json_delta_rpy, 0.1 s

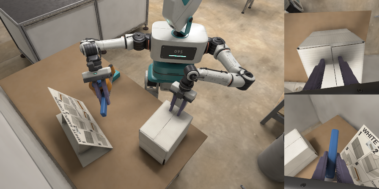R 515 -369 1113, 56 27 -78, 14 -96 -24, 22. L 450 -3 988, 22 -15 -96, 56 83 0, 39. Base. Camera 1043 -171 1853, -63 -2 -78, -7 100 3

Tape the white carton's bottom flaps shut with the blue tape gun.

{"right": {"position": {"x": 15.8, "y": 20.2, "z": 8.6}, "rotation": {"roll": 3.0, "pitch": -3.0, "yaw": 3.3}, "grip": 0.00}}
